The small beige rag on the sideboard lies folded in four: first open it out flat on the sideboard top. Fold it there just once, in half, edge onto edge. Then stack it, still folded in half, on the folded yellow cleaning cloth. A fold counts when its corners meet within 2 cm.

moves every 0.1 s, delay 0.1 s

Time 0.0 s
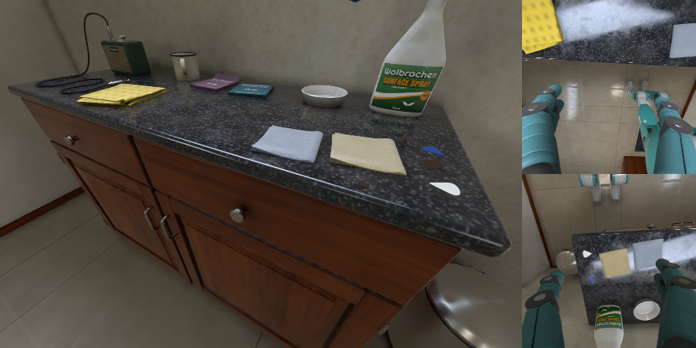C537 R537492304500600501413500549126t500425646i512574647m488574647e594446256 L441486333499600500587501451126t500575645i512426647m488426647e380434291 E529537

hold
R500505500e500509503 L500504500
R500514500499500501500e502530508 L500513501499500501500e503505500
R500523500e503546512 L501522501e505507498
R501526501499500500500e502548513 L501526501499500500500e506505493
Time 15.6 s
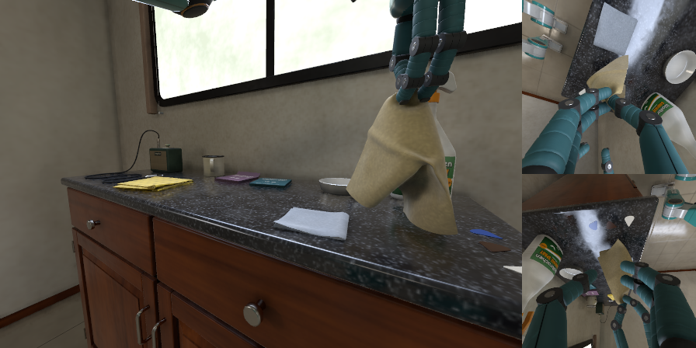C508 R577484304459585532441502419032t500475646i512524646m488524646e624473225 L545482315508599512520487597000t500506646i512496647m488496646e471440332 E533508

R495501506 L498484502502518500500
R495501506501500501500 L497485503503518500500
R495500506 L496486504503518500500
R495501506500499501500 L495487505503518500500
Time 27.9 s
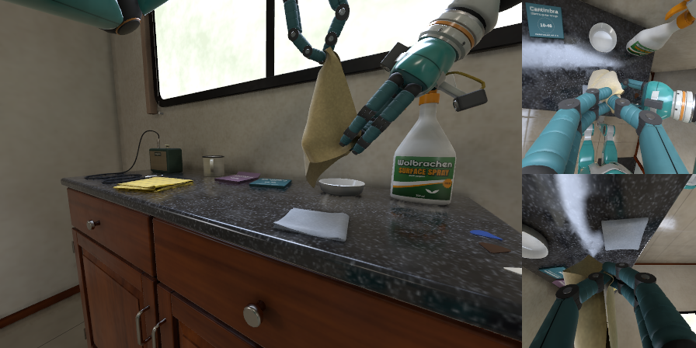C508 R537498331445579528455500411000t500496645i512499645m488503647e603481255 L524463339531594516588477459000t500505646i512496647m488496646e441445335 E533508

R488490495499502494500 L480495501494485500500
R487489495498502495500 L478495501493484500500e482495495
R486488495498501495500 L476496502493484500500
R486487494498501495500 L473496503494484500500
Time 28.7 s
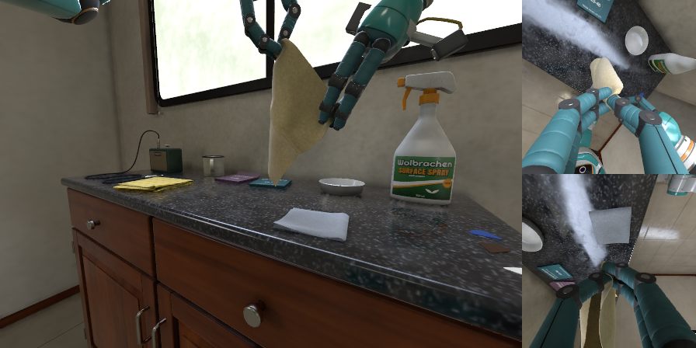C508 R526488326460588526451503413000t500496645i512499645m488503648e596468261 L504460340526596512596473508000t500505646i512496647m488497646e425443331 E533508

R481486493498502495500 L468506502493485500500
R480487493498502495500 L468508502494484500500
R480489493498501494500 L469510501494484500500
R479490494498501494500 L470512501493485500500
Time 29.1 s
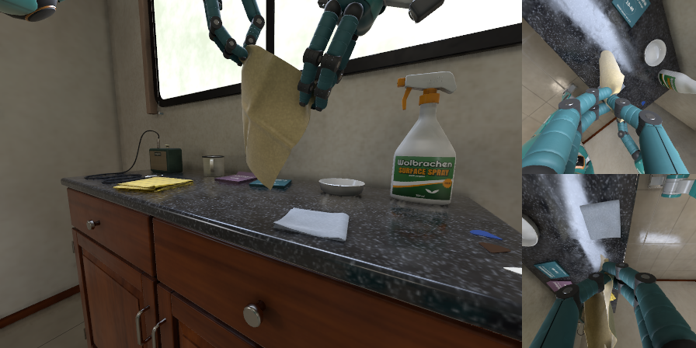C508 R518482323467591524449504414000t500496645i512499645m488503648e589461265 L489462341524597508591475533000t500505646i512496647m488497646e413444326 E533508

R479491495499502495500 L472514501493485500500
R479493496499502495500t500526483 L473515500494484500500
R480495496498501495500 L475515500494484500500
R479496496498501495500 L477514499493484500500
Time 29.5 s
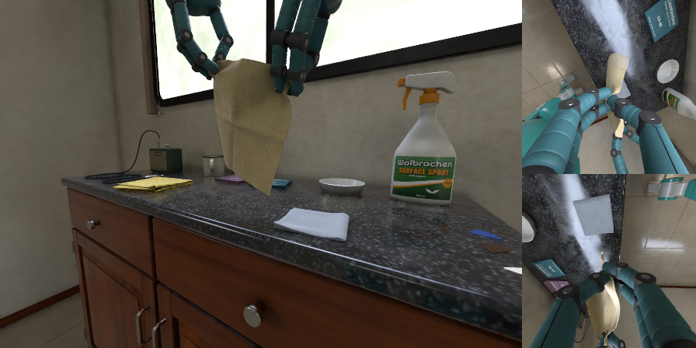C508 R509478321475594523447507415000t500496645i512499645m488503648e579454269 L477468341523597504580479556000t500505646i512496647m488497646e401446318 E533508

R481497497498502495500 L479513500493484500500
R483498498499502494500 L481512499494484500500
R485499498499501494500 L484511499494484500500
R487499498499501495500 L487509499494486500500
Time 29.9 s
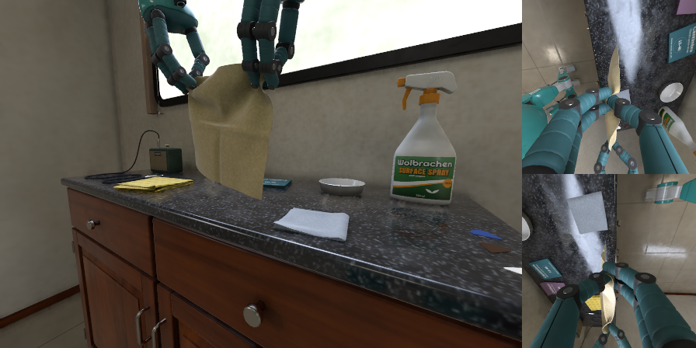C508 R501477319484596521446509416000t500497644i512499645m488503648e569449271 L467474341522597500564485575000t500505646i512496647m488497646e392446310 E533508

R492500499 L493505500496492500500
Ri500484490m500475485 L498502501499497500500
L500500500
hold
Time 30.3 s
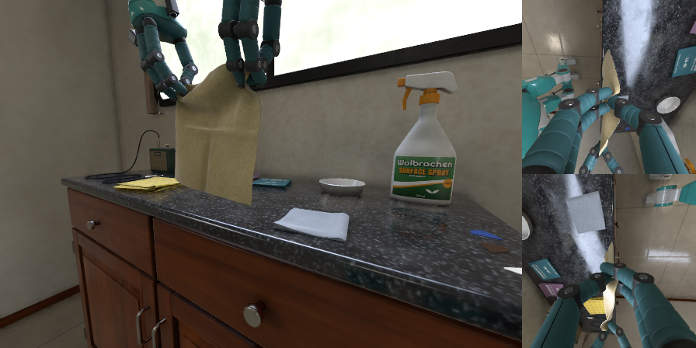C508 R497477319488597520445510417000t500499644i512496644m488503648e564447272 L464477340523597498553490584000t500505646i512496647m488497646e390446307 E533508

hold
R500500500
hold
hold
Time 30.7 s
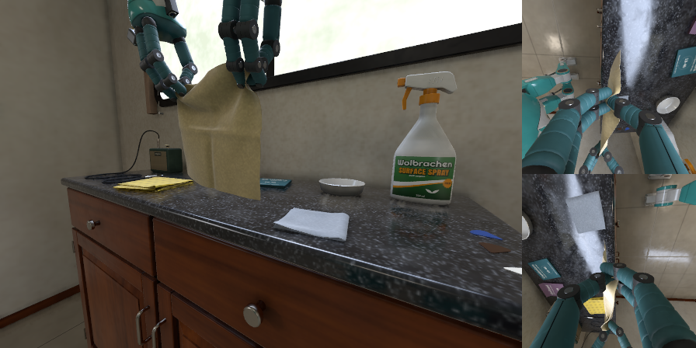C508 R497477319488597520445510417000t500499644i512496644m488503648e564447272 L464477340523597498553489584000t500505646i512496647m488497646e390445307 E533508

hold
hold
hold
hold
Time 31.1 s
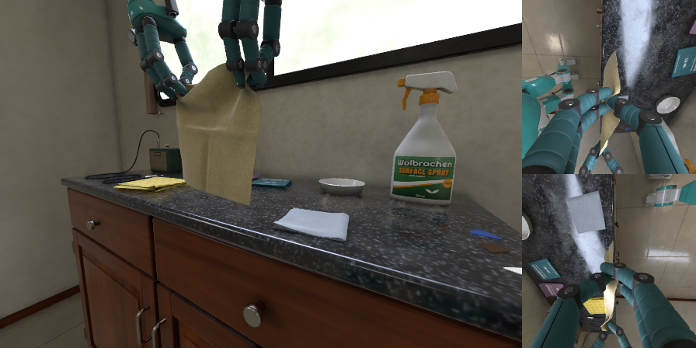C508 R497477319488597520445510417000t500499644i512496644m488503648e564447272 L464477340523597498553489584000t500505646i512496647m488497646e390446307 E533508

R500510500 L500510500502497500500
R500520500e505507501 L500521501504495499500
R502526502499500500500e507511501 L501526503506493499500
R505527507 L504527506507492500500
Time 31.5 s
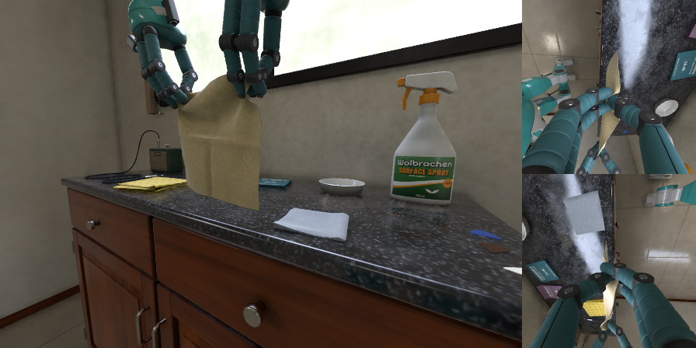C508 R497481319488597520445510417000t500499644i512496644m488503648e565449272 L464481340523597502550487585000t500505646i512496647m488496646e388445304 E533508

R510531516499500501500 L510531515507492501500
R515533524498500501500 L515533523507492501500
R515529524 L516529523507493500500
R513522520499500501500 L513522519506495500500
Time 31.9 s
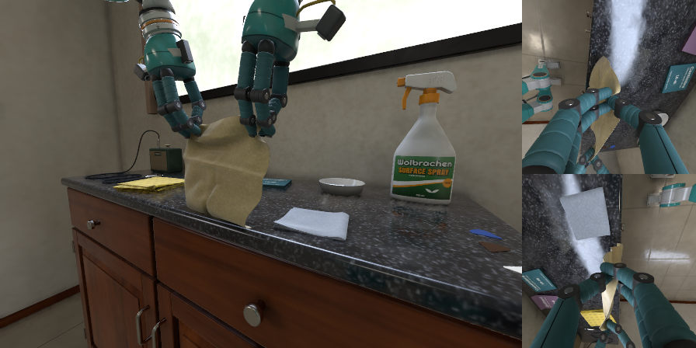C508 R501494325487598518445508417000t500499644i512496644m488503648e567457273 L468494347521597514540478589000t500505646i512496647m488496646e389446306 E533508

R512518518 L511519517505495500500
R513519520499500501500 L513520519505495500500
R517526527498500501500 L518525526506494501500
R521531533498499501500 L521531532508492502500e524514528
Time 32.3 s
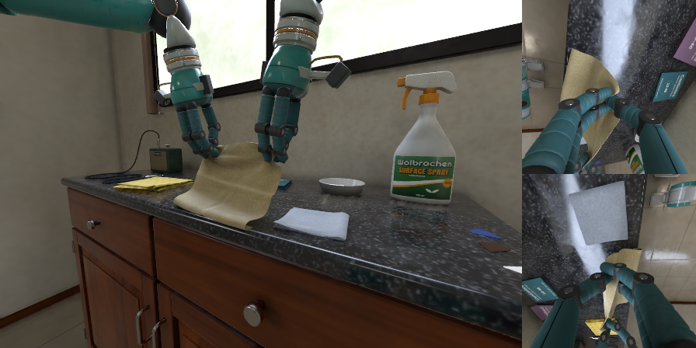C508 R507504334486598516445505417000t500499644i512496644m488503648e567463274 L474504356520595524533471590000t500505646i512496647m488496646e394448313 E533508

R523531535498499502500 L522532534509491502500e527514528
R522527533499500502500 L522527532510491502500
R519522529 L520523528510491502500
R516518525501500501500 L516519523510492502500
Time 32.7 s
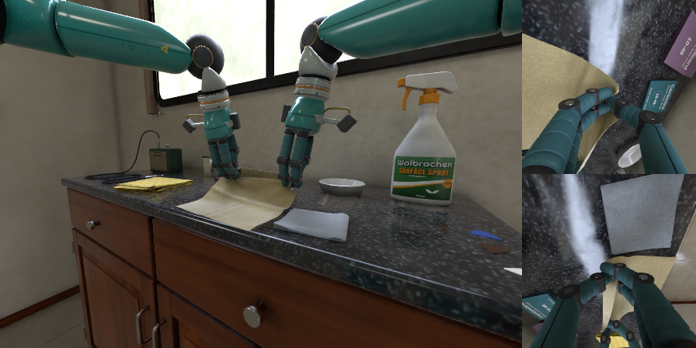C508 R516517348483598512446501416000t500499644i512496644m488503648e560469276 L483517370514592537523461589000t500505646i512496647m488496646e405455325 E533508

R510512516 L509514512506495501500
R504507507 L502512500501498501500
R501505503 L499510495
R501506502502500500500 L499509495499500500500
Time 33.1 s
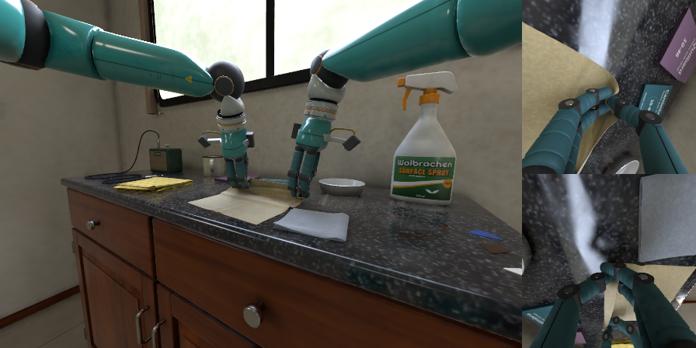C508 R521523355482598512446500416000t500499644i512496644m488503648e551471276 L488524376508589545517454587000t500505646i512496647m488496646e412460330 E533508

R501507503 L499507499493500501500
R502506502501501500500 L500505503487500502500
R500503501 L501502504485500503500
Rt500523485 L501502504484500503500
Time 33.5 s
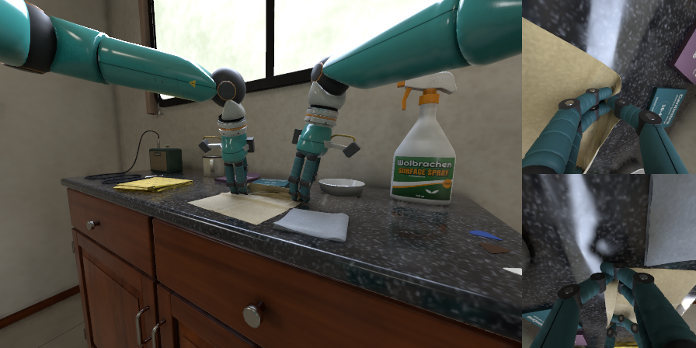C508 R522526356482597514446502416000t500499643i512496644m488503648e552472276 L487527375507593536518463591000t500505645i512496647m488496646e413461331 E533508

Rt500518489i500488493m500479488 L501503504483500503500
Rt500513494i500492496m500484492 L501503504484500503500
Rt500509495i500495497m500486493 L501504504484500503500
Rt500511494i500494496m500485492 L501505504485500503500t500473482e521503508
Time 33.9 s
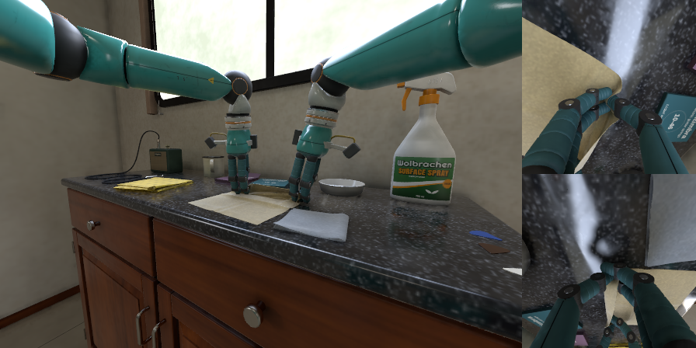C508 R522526357482597514445502416000t500499644i512496645m488503648e552472276 L487527376503599513519487597000t500505645i512496647m488496646e420463334 E533508

R500501501500500498500t500514492i500491495m500483491 L501505504490500502500t500480488i500515492m500514492
R500501501500500497500t500516491i500488494m500481490 L501505504t500493496i500505497m500505497
R500501501501500496500t500517490m500480489 L501505504t500510500i500491500m500491500
R500501501502500496500i500488493 L501505504t500505500i500496500m500496500
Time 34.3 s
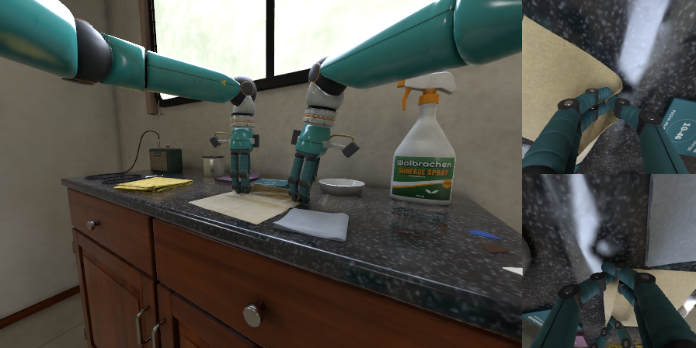C508 R522526357484598514445503416000t500499644i512498645m488504648e551472277 L488527378500600498519501598000t500505645i512495647m488495646e426464337 E533508

R501501502501501496500i500487493 L501505504t500514501i500487500m500487501
R501500502500501496500 L500504504t500510501i500491501m500491501
R500500502501500496500t500518489m500479488 L500504504t500518501i500483501m500483501
R500501502501500496500t500513493i500492495m500483491 L500504504t500513501i500489501m500487501
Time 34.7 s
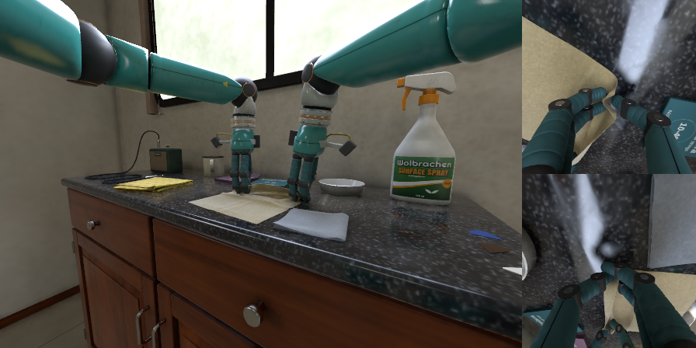C508 R522526357491598516445508417000t500499644i512497645m488504648e549471277 L488527379500600499519501598009t500514644i512486646m488488645e428464337 E533508

R500501501501500496500t500510495i500494497m500486493 L501504504t500518501i500484500m500482501
R500500501501500496500t500511494i500493496m500485492 L500505504t500515501i500486500m500485501
R501501502 L500505504t500515500i500486500m500485500
Rt500510495i500493497m500486493 L500505504
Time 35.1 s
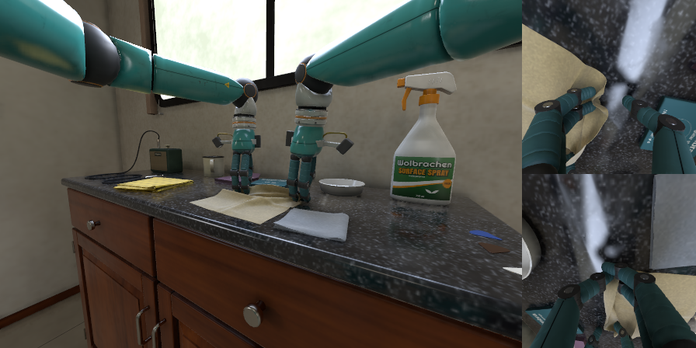C508 R522526357497598518446513417000t500499644i512498645m488504648e548471277 L489527381500600499519501598041t500529645i512471646m488472646e429465337 E533508

R501501502501500500500t500511494i500492496m500485492
Rt500514492i500490494m500483491 Lt500502501i500499500m500497501
Rt500510495i500493496m500486493 Lt500500501i500501500m500500501
Lt500498502i500503501m500502502
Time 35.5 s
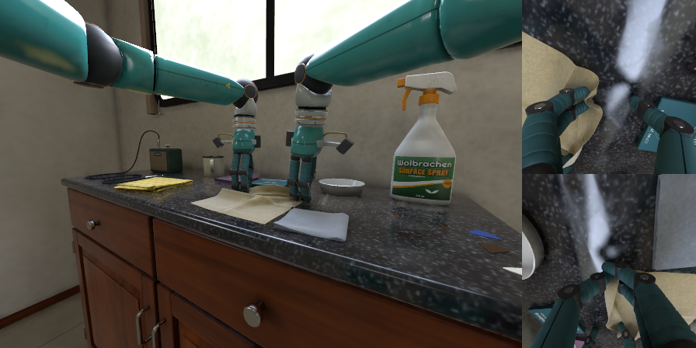C508 R523526358497598519446514417000t500499644i512498645m488504648e548471277 L489527382500600499519501598056t500537644i512464646m488464645e430465338 E533508

Lt500496501i500506501m500503502
Lt500495501i500507501m500504502
Lt500493500m500506501
Lt500493500i500503500m500507500
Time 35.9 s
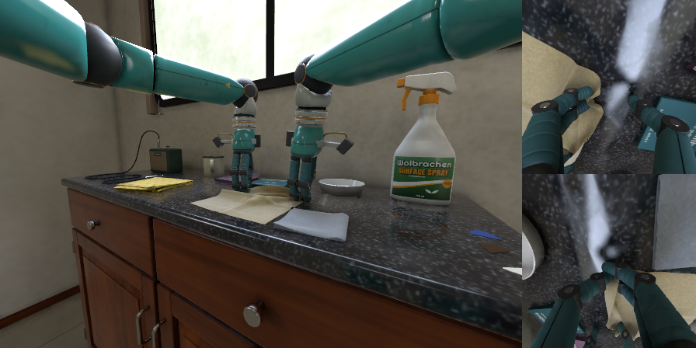C508 R523526358497598519446514417000t500499644i512498645m488504648e549471277 L489527382500600499519501598050t500535646i512470647m488465647e430465338 E533508

R500501501 L500506500t500493500m500508500
Rt500509495i500494497m500487493 Lm500507500
Rt500500498i500502499m500496496 L500504499501501501500t500495499m500506500
Rt500486501i500515501m500512499 L499502499t500495499
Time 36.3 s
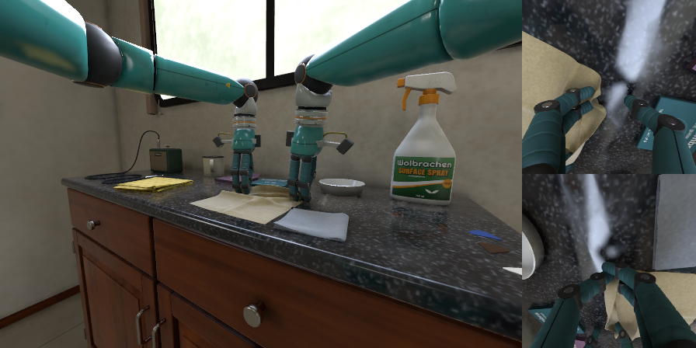C508 R523526358497598519446514417000t500499644i512498645m488504648e548471277 L489527382500600499519501598041t500530646i512472647m488471647e430465338 E533508

R500499501t500481502i500519501m500518499 L499498500501500500500t500497499m500504500
R500495500t500476503m500521499 L500492501t500501500
R500487500i500518502 L500483501t500502500m500500499
R500479499t500493500m500507500 L500477499t500500501m500502500
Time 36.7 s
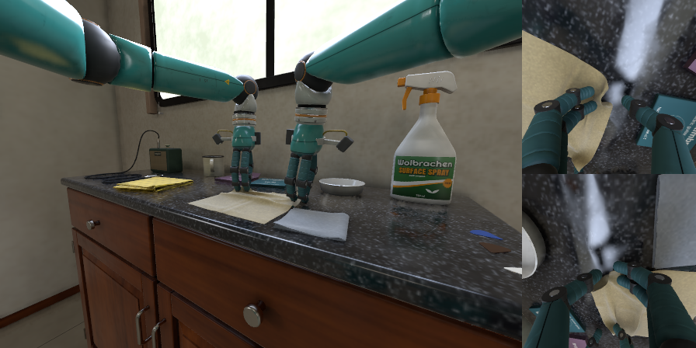C508 R523524358497598519446514417023t500478645i512516646m488521646e548471276 L489524382500600500519500598036t500527645i512472647m488475647e429464337 E533508

R497475496499500500500t500498500i500507500m500501500 L497476495500503500500t500496499i500504499m500504499
R495475492497501500500i500502500 L495476490500508500500t500498500i500504500m500500501
R491478486495500499500 L491479483500513500500t500495498i500505499m500503499
R488482481493500499500 L489482478500516500500t500501500i500501500m500498500
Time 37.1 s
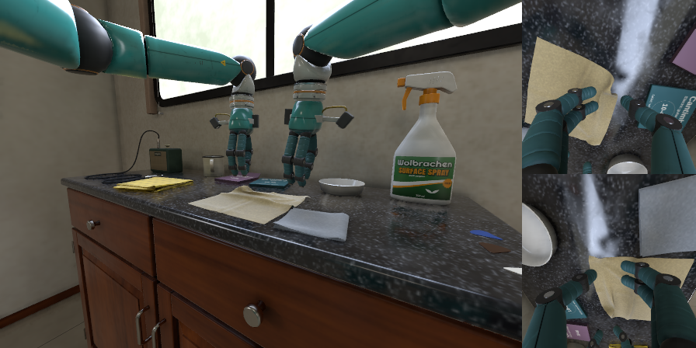C508 R521514355497599516445512417033t500474645i512525647m488525646e548465276 L487514379500600500527500596032t500525645i512475646m488477647e427460336 E533508

R486488479491500499500 L488488476500517500500
R487494480491500499500 L488494477500516500500t500502501
R490499485493500499500 L490499482500513500500
R493501490496500499500 L494500489499509500500
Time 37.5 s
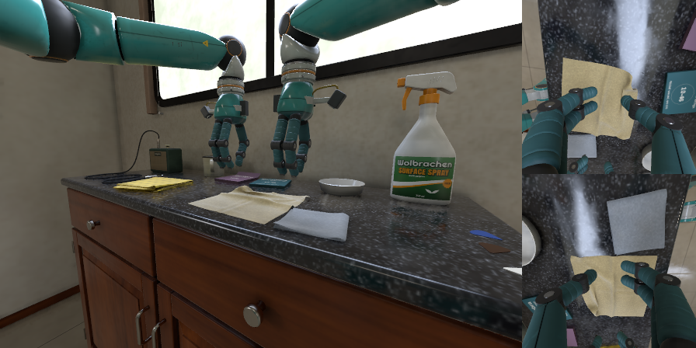C508 R515509347499600504446503416033t500474645i512525647m488525646e545462276 L482509369500600501550499587032t500526645i512476646m488476646e418457332 E533508

R497501495498500499500 L498501495
hold
R500500500
hold
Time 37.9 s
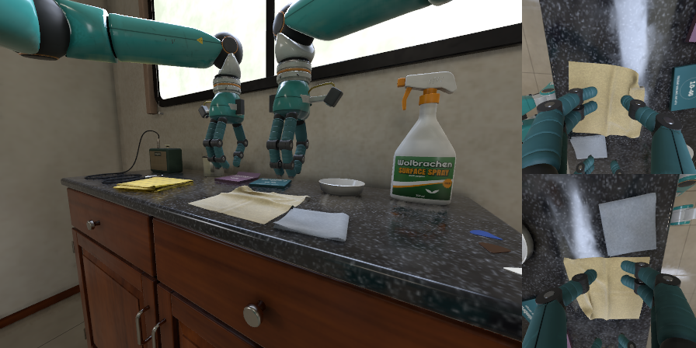C508 R514509345500600501446501416033t500474645i512525647m488525646e543462276 L481509367500600500554500584033t500526645i512476646m488476646e415456331 E533508

L501501500500498500500t500495500i500504500m500504500
L504504502500491501500
L507507505500485501500t500499500i500501500m500501500
L509509506500482500500t500493498i500505499m500506499
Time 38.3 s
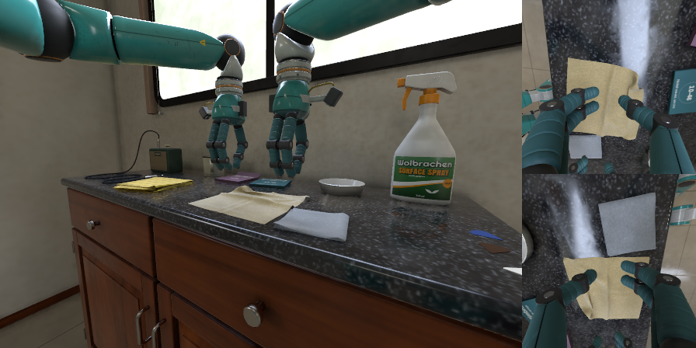C508 R514509345500600501446501416033t500474645i512525647m488525646e543462276 L482511367500600500547500589026t500522645i512479646m488479646e416457331 E533508

L510509506499481500500t500499500i500499500m500500501
L509508506499481500500t500494498i500504499m500504499
L509508505500482500500t500502501i500500501m500499501
L509509505500482500500e510502504
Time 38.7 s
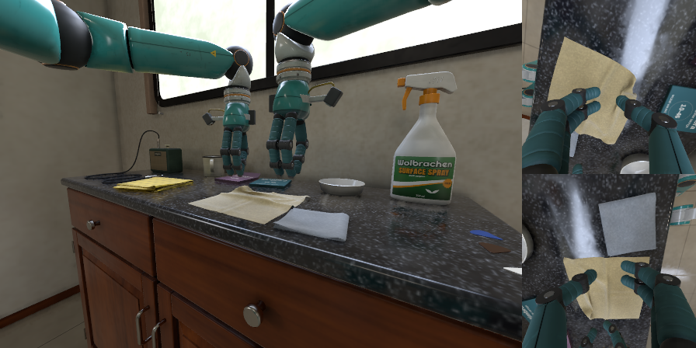C508 R514509345500600501446501416033t500474645i512525647m488525646e543462276 L486514370500600499520501598019t500518644i512481646m488481646e421459334 E533508

Re501496500 L510509506500481500500m500499500e510501505
L510508506500481500500
L509510505500483500500t500501500
L504515503500490500500
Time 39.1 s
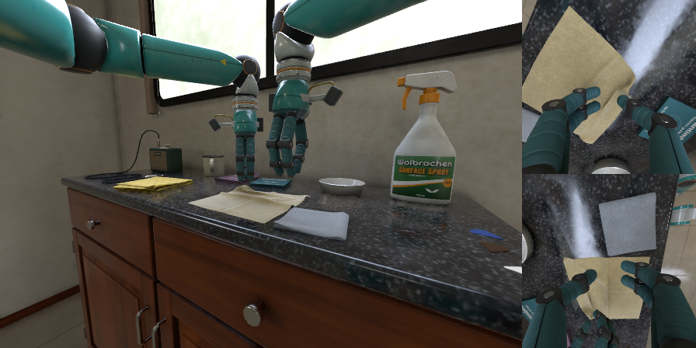C508 R514509345500600501446501416033t500474645i512525647m488525646e543461276 L490518372500600499491501600023t500520645i512480647m488481646e425460336 E533508

L501519501
L500518500
L500514500
L500510500
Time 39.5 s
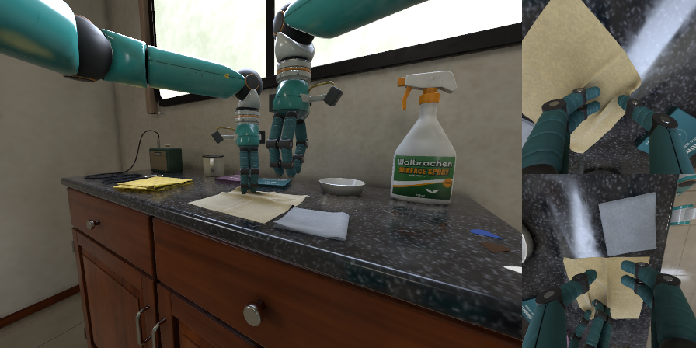C508 R514509345500600501446501416033t500474645i512525647m488525646e544461276 L491525373500600499486501599023t500521645i512480647m488480646e427463336 E533508

L500507500
L499506499
Lt500501501
hold
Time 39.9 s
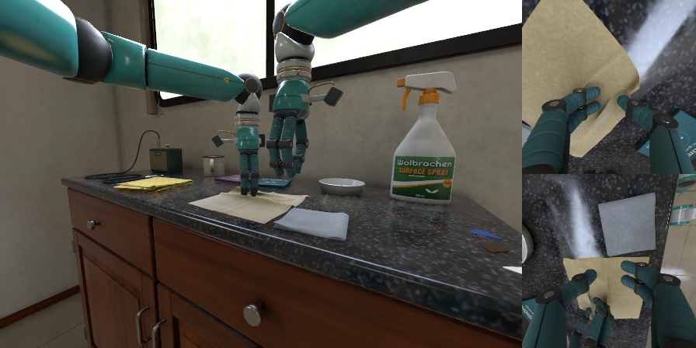C508 R514509345500600501446501416033t500474645i512525647m488525646e544461276 L491526373500600500486500599023t500520645i512480647m488480646e426463337 E533508

hold
L500505498i500501500
L500504497t500493498i500507498m500506498
L500504496t500482493i500515495m500514495
L500504496t500474487i500521491m500520492
L500502497t500479489i500518492m500517493
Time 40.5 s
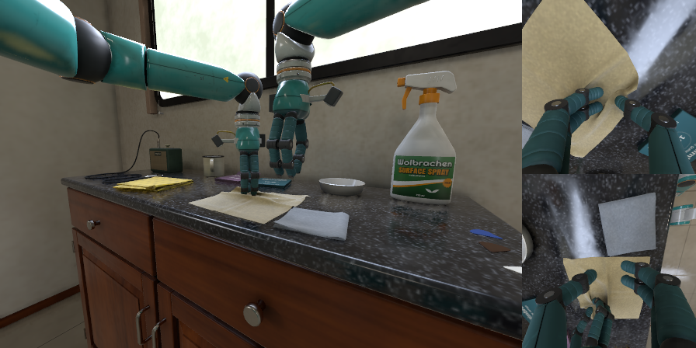C508 R514509345500600501446501416033t500474645i512525647m488525646e544461276 L491527372500600499486501599009t500513642i512487645m488486644e426463336 E533508

L500500498t500488495i500512496m500512496
L500500497
L501500497t500490496i500510496m500510497
L501500497t500489494i500511495m500510496
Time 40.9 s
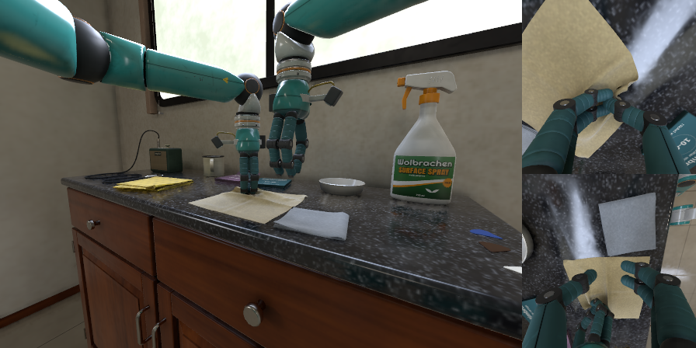C508 R514509345500600501446501416033t500474645i512525647m488525646e543461276 L491527371500600499486501599000t500501638i512497642m488497641e426464336 E533508

Lt500488494i500512495m500511496
L500501499t500487493m500511495
L500500499i500512494m500512495
L500498499t500486492i500513493
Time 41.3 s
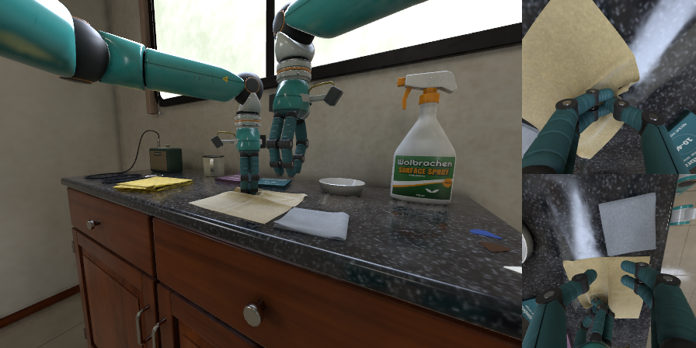C508 R514509345500600501446501416033t500474645i512525647m488525646e543461276 L492527370500600499486501599000t500501640i512498643m488498643e426463336 E533508

L500494500m500513494
L500488498t500485491i500514493
L500482496t500486492
L501480495m500511494
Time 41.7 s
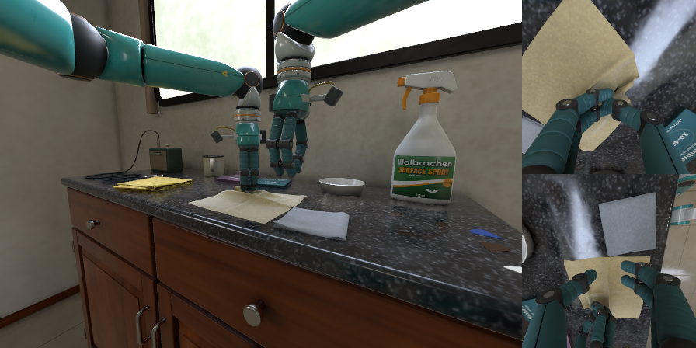C508 R514509345500600501446501416033t500474645i512525647m488525646e544461276 L491523369500600499486501599000t500499639i512498643m488500642e425462336 E533508

L501481494t500486492i500515493m500512494
L501486495i500515492
L501491496t500486491i500516492
Lt500485491m500513493
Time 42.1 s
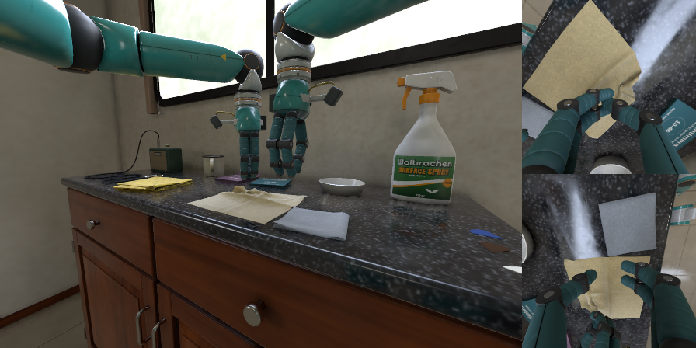C508 R514509345500600501446501416033t500474645i512525647m488525646e543461276 L492516367500600499486501599000t500499640i512498644m488500643e425460335 E533508

hold
L500500500t500488493i500513493m500510495
Lt500494497i500508497m500505498
Lt500500499i500503499m500501500
Lt500506502i500499501m500496502
Lt500507503i500498501m500495502
L499499500m500495502
Lt500506502m500495502
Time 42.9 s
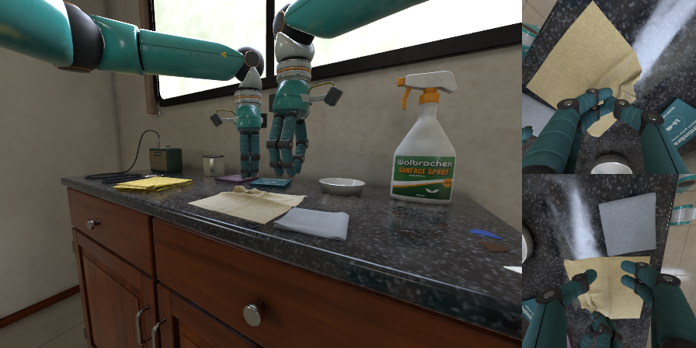C508 R514509345500600501446501416033t500474645i512525647m488525646e544461276 L492516366500600499486501599000t500502641i512496646m488499645e425459335 E533508

Lm500495502
hold
Lt500506502
L500500502499503498500t500507502i500497500m500493502
L498501506498509496500t500515503i500489502m500485503
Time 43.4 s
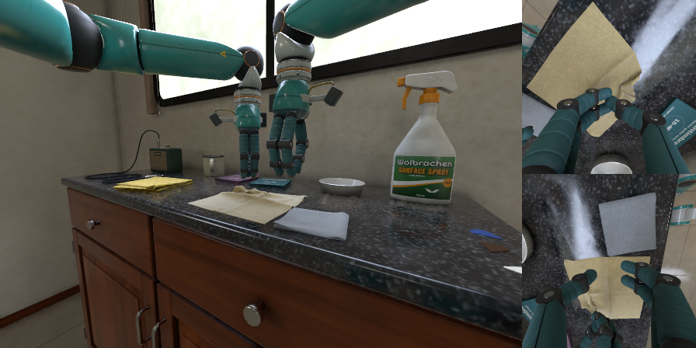C508 R514509345500600501446501416033t500474645i512525647m488525646e544461276 L492515366500600499487501599000t500505642i512496646m488496646e424459335 E533508

L495502510497515494500t500522503i500479502m500479502
L495503511497517492500t500522502i500477501m500478501
L495502510497517492500
L495502510497517493500t500506500i500492499m500492499
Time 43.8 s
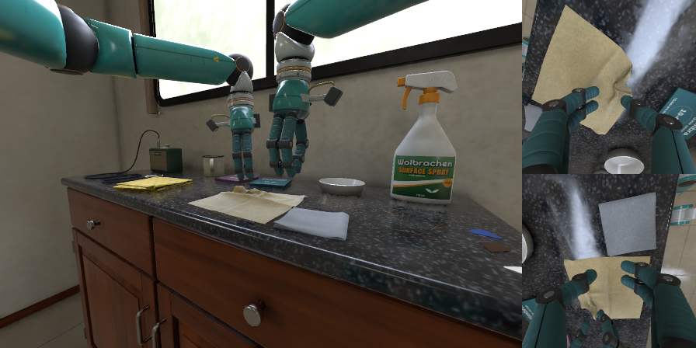C508 R514509345500600501446501416033t500474645i512525647m488525646e544461276 L490516370509599493509506599036t500528645i512475648m488474648e422460335 E533508

L495502511497517493500m500498499
L496503511497517493500
L496503510497517492500
L496502510497517492500
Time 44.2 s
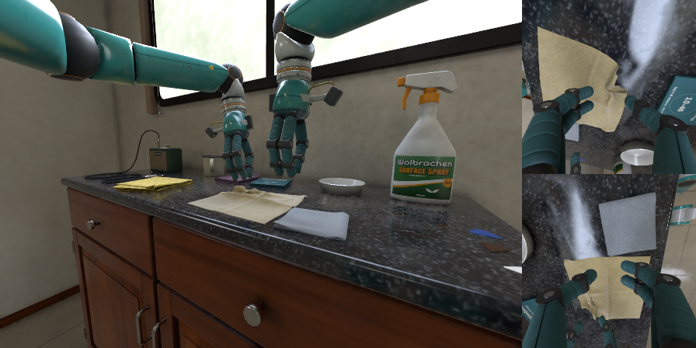C508 R514509345500600501446501416033t500474645i512525647m488525646e544461276 L489517375517597485535509593044t500531645i512470647m488470647e422463335 E533508

L495502510497517493500t500499501i500501500m500501500
L495502510497517493500
L496503510497517493500t500499500
L496503511497517493500
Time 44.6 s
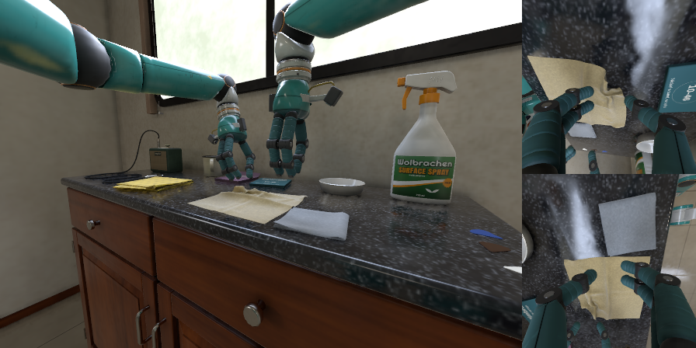C508 R514509345500600501446501416033t500474645i512525647m488525646e544461276 L487518379523594474559508581042t500531646i512471647m488471647e425466336 E533508

L497502509497514494500
L499501504499507497500
L500500501500502499500
L499500500
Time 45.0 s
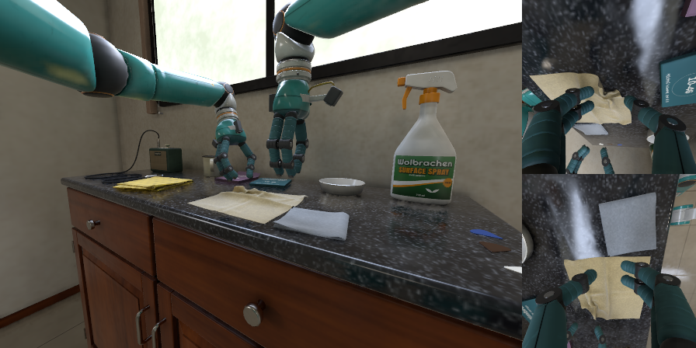C508 R514509345500600501446501416033t500474645i512525647m488525646e543461276 L486518382525591467571506570042t500530645i512471647m488471647e431469338 E533508

hold
R502500499500500501500 L500501499501497501500t500495500i500505500m500505500
R508499497502500503500 L501500497502491504500
R513499495503500505500 L502500496503485507500t500499500i500502500m500502500
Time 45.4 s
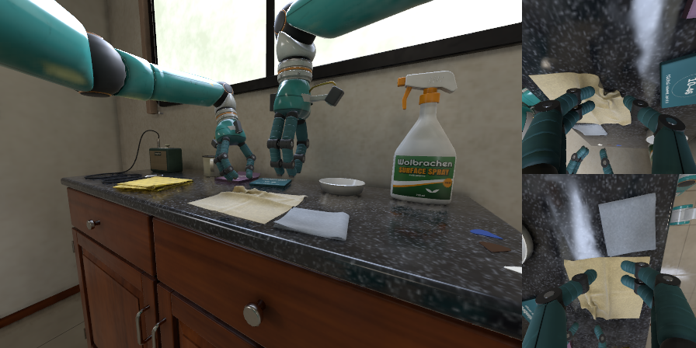C508 R515509344499600502446501416033t500474645i512525647m488525646e545461276 L486519382525592469569506572037t500528645i512473647m488473647e430468338 E533508

R515499493503500505500 L503500495504483507500t500492498i500507498m500508498
R515499493503500505500 L502500495504483507500t500499500i500501500m500501500
R514498493502500506500 L501500496504483507500
R515498494502500506500 L502500495504483507500
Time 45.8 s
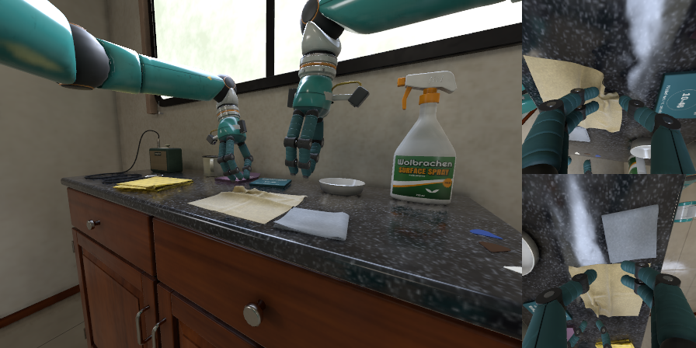C508 R521508342491599507446501416033t500474645i512525647m488525646e562463275 L487519380521596480548508587028t500523645i512477646m488478646e425466336 E533508

R515499494503500506500 L502500495504483507500m500499500
R514499494503500506500 L502500495504483507500
R514498494503500505500 L502500495503483507500e499493499
R512498495502500504500 L503501495503483507500e500494500
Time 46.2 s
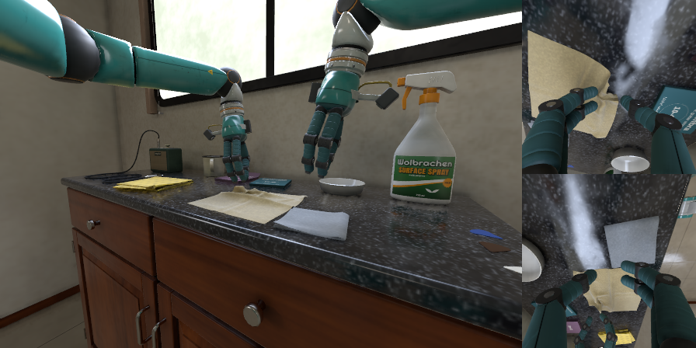C508 R527508339483598512446500416033t500474645i512525647m488525646e575466272 L487519378514599491523506597031t500525645i512476647m488476647e422464335 E533508

R507500497 L503501495504483507500e503496500
R502501499 L502501495504483508500e505498501
L502500496504482507500e506496501
L502504496503485506500
